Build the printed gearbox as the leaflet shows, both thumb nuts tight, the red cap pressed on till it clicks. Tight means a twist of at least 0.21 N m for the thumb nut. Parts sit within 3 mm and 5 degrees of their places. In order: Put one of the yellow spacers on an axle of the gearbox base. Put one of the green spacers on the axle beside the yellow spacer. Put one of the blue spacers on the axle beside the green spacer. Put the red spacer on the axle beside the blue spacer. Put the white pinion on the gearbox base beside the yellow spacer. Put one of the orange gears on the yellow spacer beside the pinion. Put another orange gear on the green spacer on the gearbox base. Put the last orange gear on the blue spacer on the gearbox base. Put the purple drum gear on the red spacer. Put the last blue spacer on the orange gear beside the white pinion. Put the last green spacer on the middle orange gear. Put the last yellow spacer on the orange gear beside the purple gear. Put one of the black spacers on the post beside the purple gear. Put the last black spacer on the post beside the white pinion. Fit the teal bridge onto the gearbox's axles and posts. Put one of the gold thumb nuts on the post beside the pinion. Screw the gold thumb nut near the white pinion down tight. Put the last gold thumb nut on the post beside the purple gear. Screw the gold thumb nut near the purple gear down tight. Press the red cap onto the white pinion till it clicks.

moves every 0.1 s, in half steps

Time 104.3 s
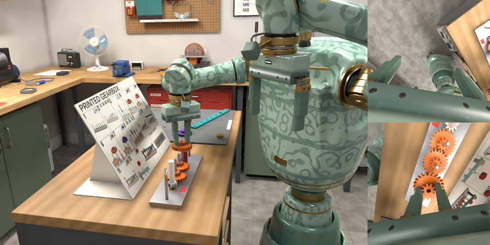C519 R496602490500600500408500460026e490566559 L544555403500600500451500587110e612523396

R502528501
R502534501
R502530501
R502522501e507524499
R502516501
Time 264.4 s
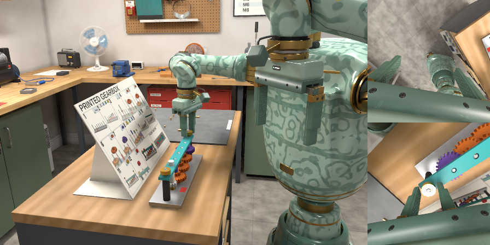C519 R501602515500600500452500412035e496552587 L544555386500600500452500588110e612523378

R502498501499390502500
R502500501499390502500
R499500502500390500500
R500498500500390500500
R500500500500390500500
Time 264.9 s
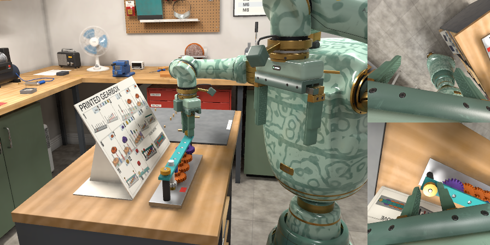C519 R501602515500600500552500414035e496558586 L544555386500600500452500588110e612523378

R502500501500390500500
R502498501500390500500
R500498500500392500500
R500500500500392500500
R500500500500390500500e502534492
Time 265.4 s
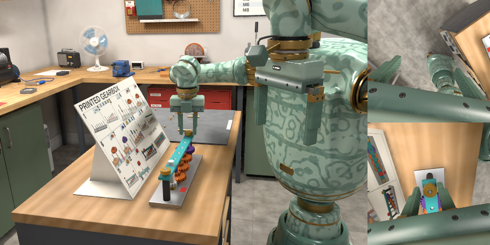C519 R500602515500600500600500501035e496564585 L544555386500600500452500588110e612523378

R502500501500398500500
R502500501500436500500
hold
hold
R500500500500500500465
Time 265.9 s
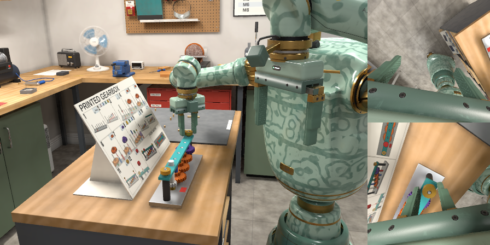C519 R500602515500600500587500549035e496569584 L544555386500600500452500588110e612523378

hold
hold
R500498500
R500498500499510502500
R500498500499548502500
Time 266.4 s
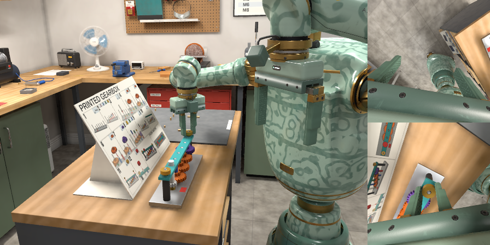C519 R500602515500600500589500547027e496569584 L544555386500600500452500588110e612523378

R500498500500588500500
R500498500500606500500
R497498501500610500500
R497498501502610501500
R496498500502610501500
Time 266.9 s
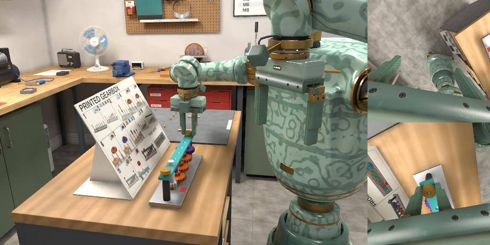C519 R501602515500600500590500456027e496561586 L544555386500600500452500588110e612523378

R496498500500612500500
R495498502499612502500
R495498502501612503500
R494498503502610501500
R494498503502610501500
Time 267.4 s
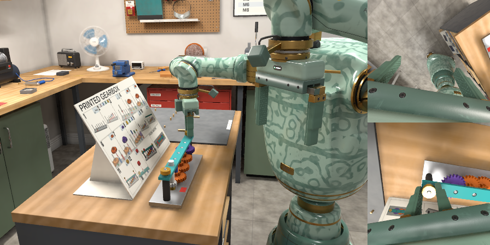C519 R502602515501600500507500400027e496554587 L544555386500600500452500588110e612523378

R494498503502612501500
R493498505502612501500
R494498506502610501500
R494498506502610501500
R494498506502612501500
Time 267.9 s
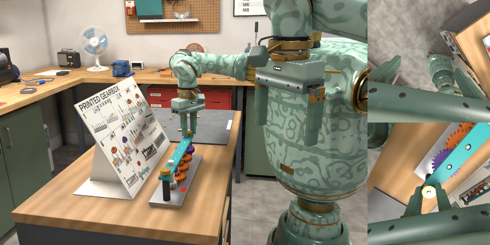C519 R501602514501600499418500443027e496549587 L544555386500600500452500588110e612523378

R496498507503612499500
R496498507503610499500
R498498508503610499500
R500498509503610499500
R500498509503610499500
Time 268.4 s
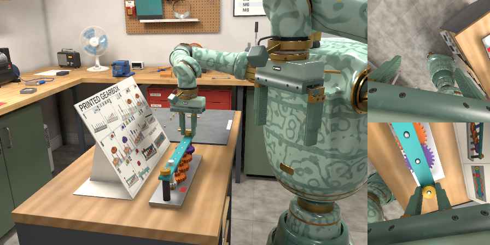C519 R500602514500600499410500543027e497543587 L544555386500600500452500588110e612523378

R500498509503610499500
R501498507501610498500
R502498508501610498500
R503498506501612498500
R503498506501610498500
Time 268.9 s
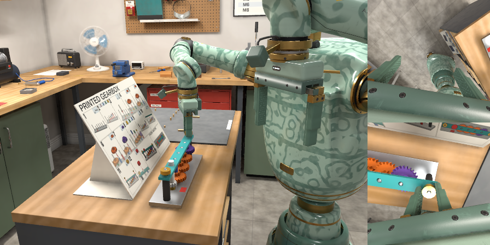C519 R500602514499600500492500600027e498537586 L543555386500600500452500588110e612523378

R503498504499610497500
R503498504499602497500
R503498504500564500500
R501498503500524500500
hold
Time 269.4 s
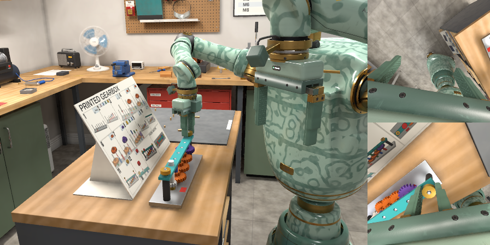C519 R500602515500600500558500581027e499533586 L543555386500600500452500588110e612523378

R502498501
R502498501500490500514
R502498501500452500508
R502498501500412500500
R502500501500394500500
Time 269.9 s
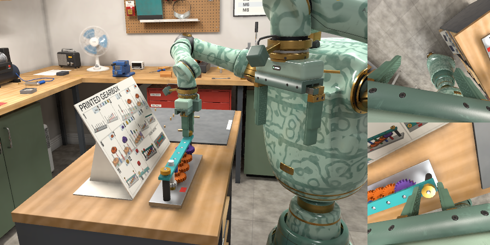C519 R500602515500600500528500596035e499535586 L544555386500600500452500588110e612523378

R502500501500390500500
R502500501500390500500
R502500501500390500500
R502498501500390500500
R500498500500390500500
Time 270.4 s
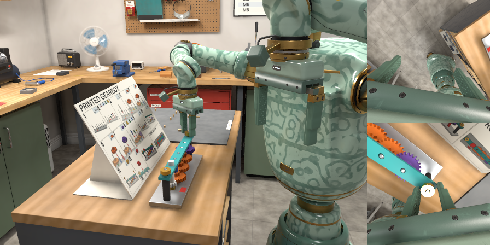C519 R500602515500600500431500572035e498541587 L544555386500600500452500588110e612523378

R500498500500390500500
R502500501500390500500
R502500501500390500500
R500500500499390502500
R500500500499392502500
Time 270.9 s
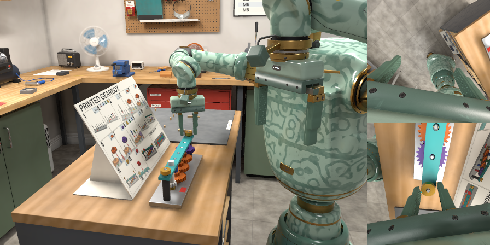C519 R501602515500600500403500477035e497547587 L544555386500600500452500588110e612523378

R502500501500390500500
R502498501502390501500
R500498500500390500500
R500500500500390500500
R500500500499390502500
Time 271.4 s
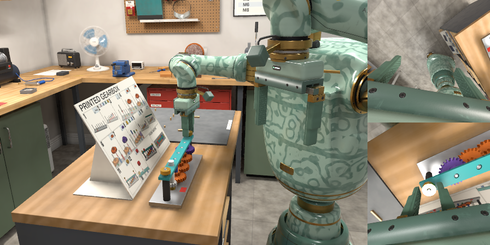C519 R501602515500600500471500404035e496553587 L544555386500600500452500588110e612523378

R502500501500390500500
R502500501500392500500
R500500500500390500500
R500500500500390500500
R502500501500390500500
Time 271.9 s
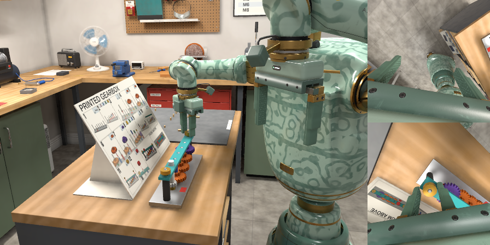C519 R500602515500600500568500427035e496559586 L544555386500600500452500588110e612523378

R502500501500390500500
R502500501500390500500
R500500500500390500500
R500498500500390500500
R502498501500398500500
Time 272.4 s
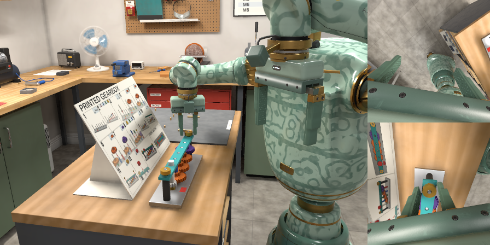C519 R500602515500600500598500522035e496566585 L544555386500600500452500588110e612523378

R502500501500436500500
hold
R500500500500498500500
R502500501500500500465
hold
hold
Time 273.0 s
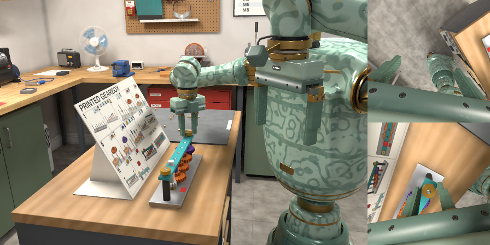C519 R500602515500600500587500549035e496568584 L544555386500600500452500588110e612523378

R500498500500502500500
hold
hold
R500498500500508500500
R500498500500544500500e499496502
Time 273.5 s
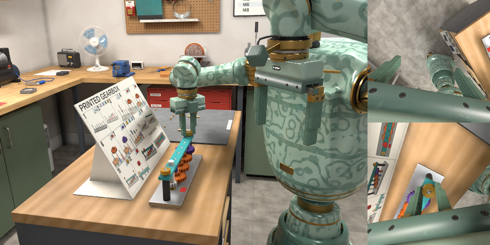C519 R500602515500600500589500546026e496568584 L544555386500600500452500588110e612523378

R500498500500584500500
R500498500500604500500
R500498500500608500500
R498498499500608500500
R497498501502608501500
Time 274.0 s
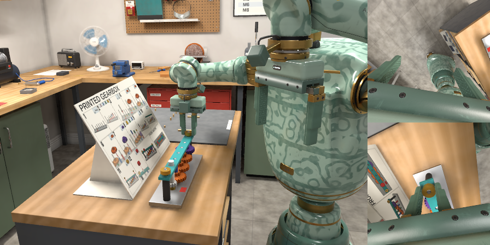C519 R501602515501600500591499458025e496562586 L544555386500600500452500588110e612523378

R497498501502608501500
R496498503501608503500
R496498503502608501500
R496498503502608501500
R496496503502608501500
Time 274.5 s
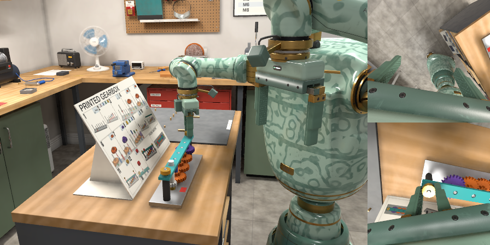C519 R501602515501600500512499401025e496555587 L544555386500600500452500588110e612523378

R496496503502608501500
R495498504502610501500
R495498504502608501500
R495498504502608501500
R495498504502608501500
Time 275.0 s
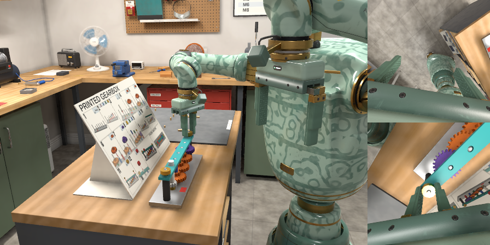C519 R501602514500600499422500438025e496549587 L544555386500600500452500588110e612523378

R497498505503608499500
R497498505503608499500
R497498505503608499500
R497498505500608500500
R499496506500608500500
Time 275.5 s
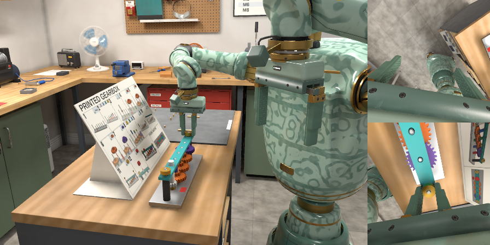C519 R501602514500600499406500535025e497543587 L544555386500600500452500588110e612523378

R500496504501608498500
R500496504501608498500
R500496504501608498500
R500496504500608500500
R500496504500608500500
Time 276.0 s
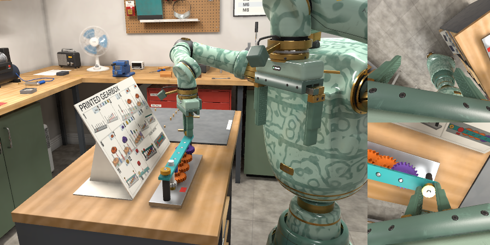C519 R500603514500600500470500595025e498538587 L544555386500600500452500588110e612523378

R501496503500608500500
R501496503500602500500
R501496503500568500500
hold
hold
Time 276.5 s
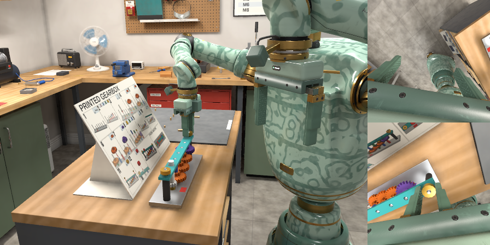C519 R500602515500600500545500589027e499534586 L543555386500600500452500588110e612523378

hold
R501496503500456500514
R501498503500410500508
R502498501500392500500
R502500501500390500500
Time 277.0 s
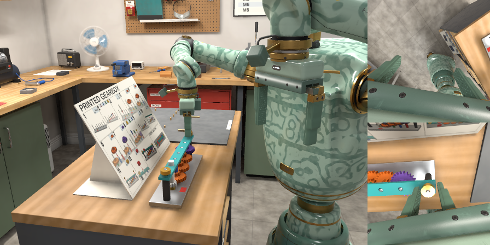C519 R500602515500600499494501600035e498537587 L544555386500600500452500588110e612523378

R502500501500390500500
R502500501502390501500
R502500501502390501500
R502500501500390500500
R502500501500390500500
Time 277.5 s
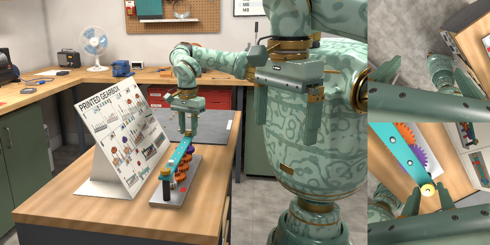C519 R501602515500600500411500545035e497543587 L544555386500600500452500588110e612523378

R502500501500390500500
R500500500500390500500
R500498500500398500500
R500498500500436500500
hold
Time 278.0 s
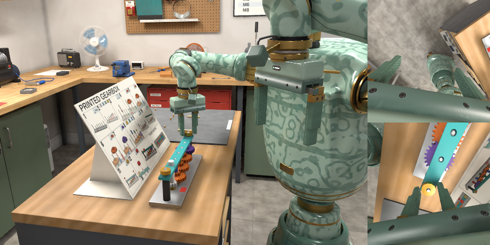C519 R501602515500600500409500458035e497548587 L544555386500600500452500588110e612523378

R502500501
R502500501500500500465
hold
hold
hold
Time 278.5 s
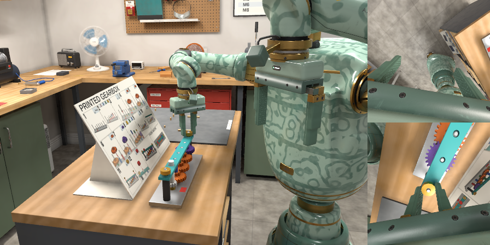C519 R501602515500600500410500457026e497548587 L544555386500600500452500588110e612523378

R502498501500506500500
R502498501500534500500
R502498501500566500500
R500498500500580500500
R500498500500576500500
